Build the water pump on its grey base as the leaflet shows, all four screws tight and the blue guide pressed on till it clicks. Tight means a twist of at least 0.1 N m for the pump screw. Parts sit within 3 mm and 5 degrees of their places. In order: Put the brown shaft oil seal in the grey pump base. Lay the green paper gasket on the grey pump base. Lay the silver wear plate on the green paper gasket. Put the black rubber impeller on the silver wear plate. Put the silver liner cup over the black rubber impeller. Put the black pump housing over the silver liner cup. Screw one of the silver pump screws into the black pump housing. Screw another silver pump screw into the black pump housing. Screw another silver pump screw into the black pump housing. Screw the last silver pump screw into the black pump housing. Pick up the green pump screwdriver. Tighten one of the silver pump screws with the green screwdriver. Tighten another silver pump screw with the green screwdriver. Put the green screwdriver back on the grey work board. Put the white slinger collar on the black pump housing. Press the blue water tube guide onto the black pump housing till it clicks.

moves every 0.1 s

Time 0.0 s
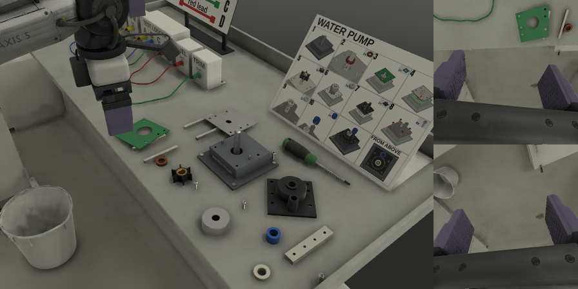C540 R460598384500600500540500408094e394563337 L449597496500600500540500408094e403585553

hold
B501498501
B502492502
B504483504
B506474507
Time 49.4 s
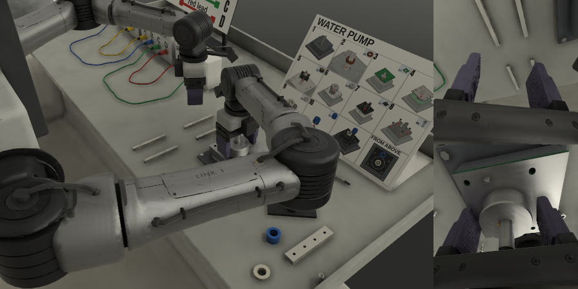C540 R515661439500600500580500560073e534605360 L488645472499600500511500401060e414600506

R500473500500500500515
R509467493500502500500
R520471482499504500500
R534487469499507500500
R543503461500509500500e512500457
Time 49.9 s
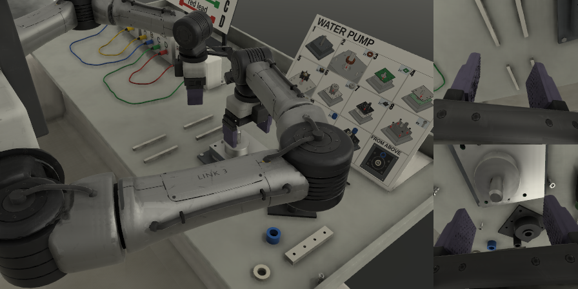C540 R522648433500600500583500556088e537599352 L488645472499600500511500401060e414600506

R547513456500510500500e511504452
R547514456500509500500e508504454
R540512463500508500500
R531510472500506500500
R517506484500503500500
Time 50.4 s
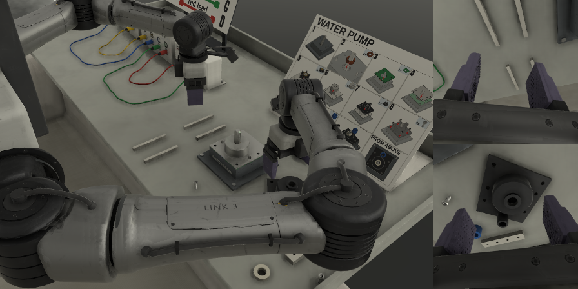C540 R544655413500600500590500543088e541601332 L488646472499600500511500401060e414599506

R507502494
hold
hold
R501512501499500499500
R501524501
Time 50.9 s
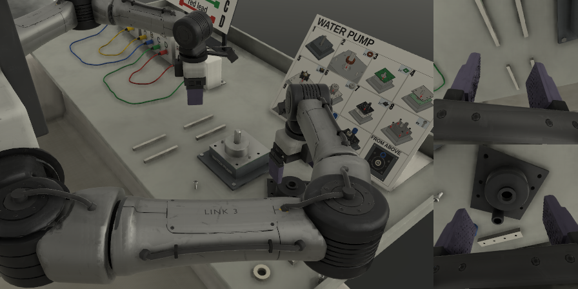C540 R546656412500600500591500542088e541602330 L488645472499600500511500401060e414599506

R500526501
R500519500500499500500
R501514500
R500514500
R500515500
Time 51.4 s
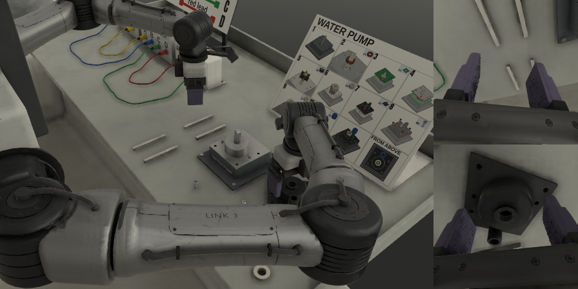C540 R546667412500600499590500543088e540607331 L488645472499600500511500401060e414599506

R500514500
R500509500
hold
hold
R500499500500500500460
R500499500500500500460
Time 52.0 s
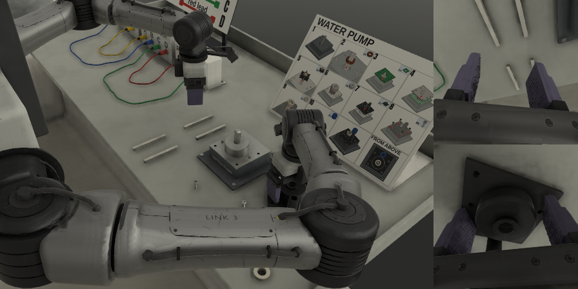C540 R546671412500600499590500543088e540609332 L488645472499600500511500401060e414599506

R500500500500500500460
hold
R500500500500500500460
R500500500500500500460
R500500500500500500490
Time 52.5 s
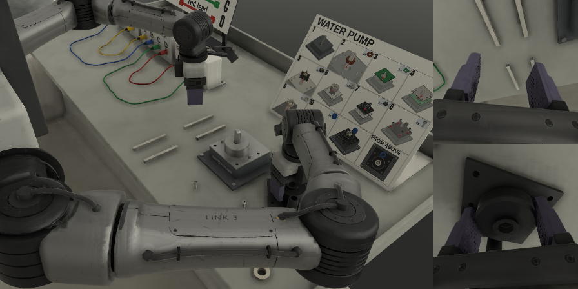C540 R546671412500600499590500543068e540609332 L488646472499600500511500401060e414599506

R500500500500500500490
R500500500500500500490
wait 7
R501500499
Re500497499
hold
hold
hold
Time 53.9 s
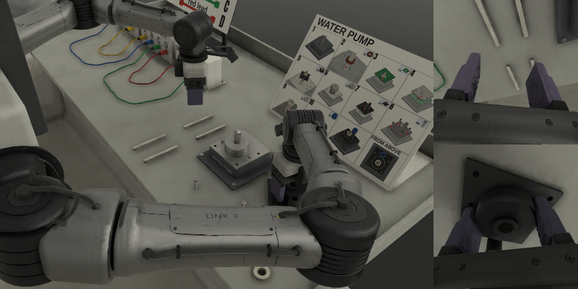C540 R546671411500600499590500543068e540609332 L488646472499600500511500401060e414599506

R496484503500494500500 L492500510
R493466507500486500500 L485500520
R489448512500477500500 L487500517
R486442514499470500500e500470511 Le494500503
R482447517499459500500e498472516 L501500500
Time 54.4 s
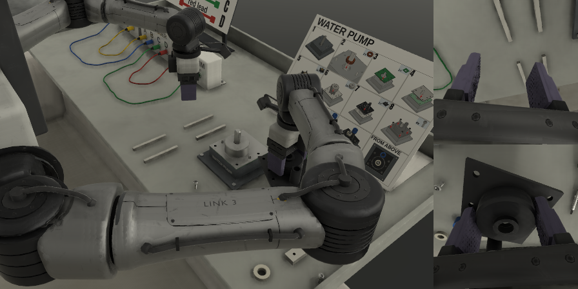C540 R541649416501600499569500573068e540600334 L483646477499600500511500401060e408599508

R477461522499449500500e497481521 Le500502501
R472479525499443501500e496492524
R472489526500441501500e495493527
R473499525500441500500e495500525
R472500525500441500500e494501525
